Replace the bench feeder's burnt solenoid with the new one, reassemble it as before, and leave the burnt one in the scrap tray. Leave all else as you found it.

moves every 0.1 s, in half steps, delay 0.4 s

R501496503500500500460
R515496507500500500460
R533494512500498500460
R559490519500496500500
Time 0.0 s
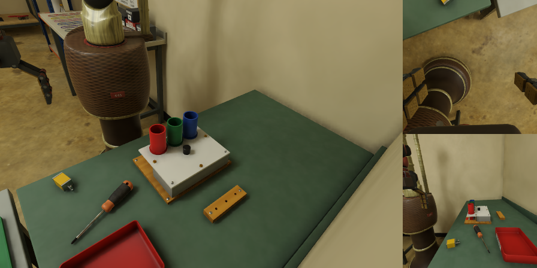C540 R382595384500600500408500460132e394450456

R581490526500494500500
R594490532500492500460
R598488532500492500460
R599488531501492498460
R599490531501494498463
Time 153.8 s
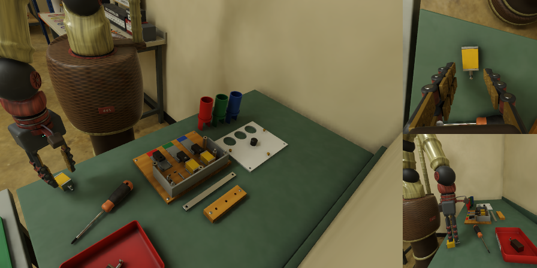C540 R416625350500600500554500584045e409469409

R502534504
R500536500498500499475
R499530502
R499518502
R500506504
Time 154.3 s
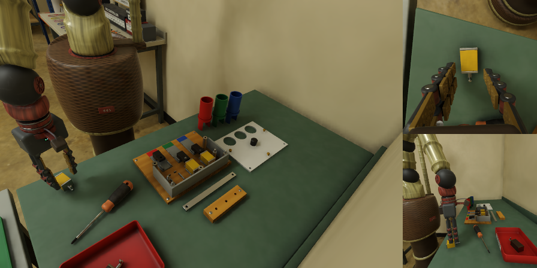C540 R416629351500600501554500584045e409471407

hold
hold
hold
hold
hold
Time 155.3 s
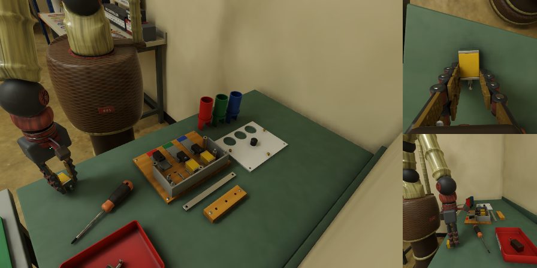C540 R416635351500600500554500584029e409476404

R544438509502454501500
R565464514502432501500
R580480516500416500500
R588490519501406498500
R590492520501402498500
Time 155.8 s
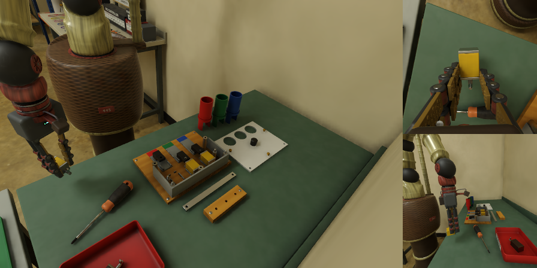C540 R420616352500600500542500591029e409464414

R588492519501402498500
R588494519501402498500
R590494520501400498500
R590494520501400498500
R589492517501402498500
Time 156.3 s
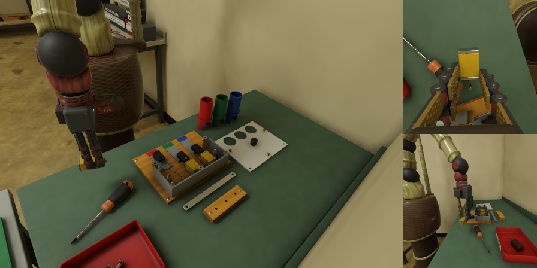C540 R443612356499600500461500592029e420462418

R589494517501402498500
R589494517500400496500
R586496518502402497500
R578504515501412498500
R567518515499426497500
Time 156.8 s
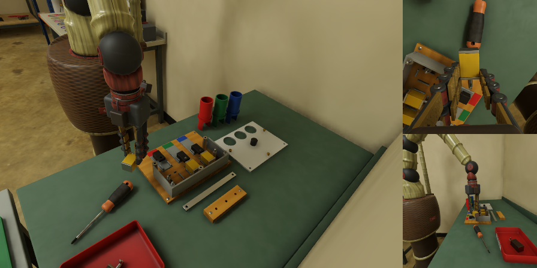C540 R468612361499600500402499522029e433463421

R546540510499446497500
R526556507499466497500
R509554504499484497500
R500538500
R497518501
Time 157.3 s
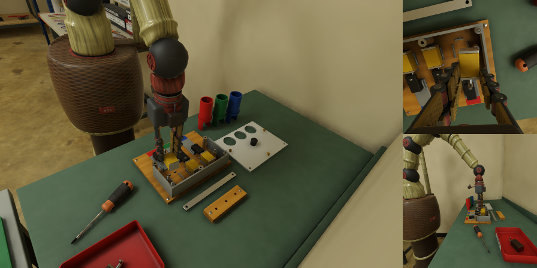C540 R490615365499600500417500444029e445468422

hold
hold
hold
hold
hold
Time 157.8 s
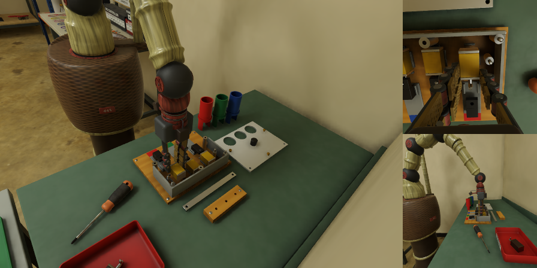C540 R492626365500600500424500435029e450476418

R496496500
R496496500
hold
hold
R498504499
R498512499500498500500
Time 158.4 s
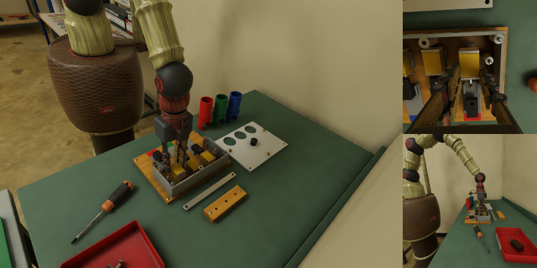C540 R492626365500600500424500435029e450476418

R497516501
R497512501
R497508501
R497504501
R497504501
R497504501
